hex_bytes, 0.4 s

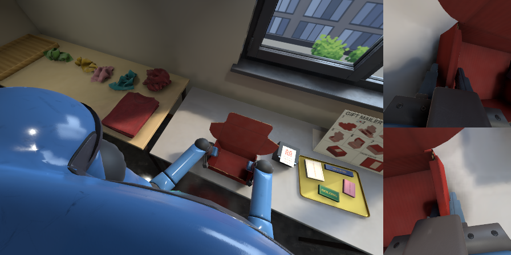R 360 878 258, 13 96 25, 91 -1 -42, 13. L 137 851 351, 38 90 20, 87 -27 -41, 36. Base. Camera 1662, 0 84 54, 100 0 0

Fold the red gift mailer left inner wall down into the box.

800800800800800800FFF7D07BD88691083B853AA5800800800
